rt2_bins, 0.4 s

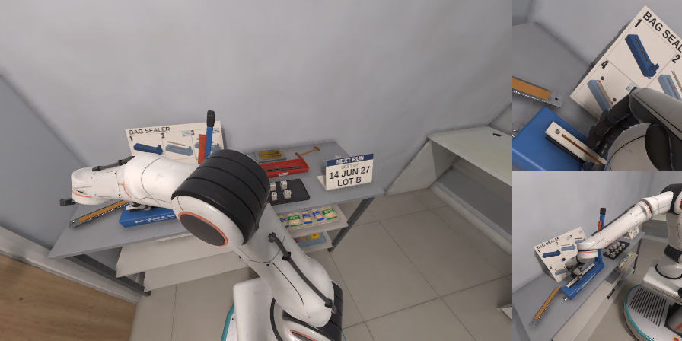R 514 487 881, 0 -4 -100, 100 2 0, 15, tips 21 49 176, 34 85 178, 9 85 178, -14 60 80, -31 59 72. Base. Camera 21 142 1461, 71 -15 -69, -20 -98 0

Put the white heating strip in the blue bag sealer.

0 128 127 125 128 128 128 255 128 128 128 128 128 128 128 128 128 128 128 128 128 128 128 128 128 128
